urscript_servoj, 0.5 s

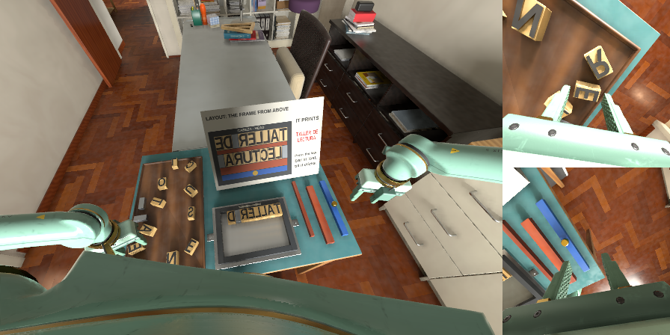R joints 94 55 -123 108 -120 69 -143, 404 -299 130, 0 0 -100, 0 -100 0, 50. L joints 8 85 -64 125 57 -57 -72, 188 389 43, 0 0 -100, -58 82 0, 53. Torso joints 409. Base. Camera 114 10 654, 56 8 -83, 13 -99 0
servoj([1.6363, 0.9662, -2.1418, 1.8813, -2.1017, 1.2069, -2.5018]) # right
rq_move(140) # right
servoj([0.1361, 1.4829, -1.1100, 2.1843, 0.9892, -1.0009, -1.2588]) # left
rq_move(132) # left
set_torso([0.409])
set_base([0.000, 0.000, 0.0000])

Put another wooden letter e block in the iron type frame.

servoj([0.1303, 1.4588, -1.1145, 2.1565, 0.9746, -0.9938, -1.2650]) # left
rq_move(229) # left
